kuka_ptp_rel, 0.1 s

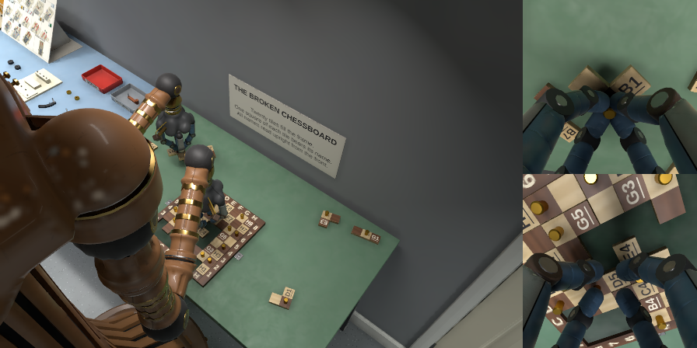R joints -42 -2 10 113 0 -110 -76, 445 -15 71, 0 0 -100, -32 95 0, 26, tips 0 -23 179, 23 0 178, 0 23 179, -23 -1 179. L joints -4 10 9 100 -2 -108 -36, 605 279 77, 1 1 -100, -86 51 -1, 7, tips 0 13 179, 14 0 178, 0 -13 179, -13 0 178. Torso joints 521. Base. Camera -51 -607 1202, 51 39 -77, 63 -77 3

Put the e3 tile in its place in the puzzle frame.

R: PTP_REL {A1 1.90, A2 1.28, A3 1.65, A4 -1.29, A5 -0.19, A6 0.03, A7 -3.39}
R: SET_ring({ring_x 0.5, ring_y 1.0, ring_z -0.2})
L: PTP_REL {A1 -1.43, A2 -2.44, A3 -0.06, A4 2.89, A5 0.55, A6 -0.44, A7 9.77}
L: GRIP(0.0)
L: SET_middle({middle_x 1.2, middle_y -0.6, middle_z 0.5})
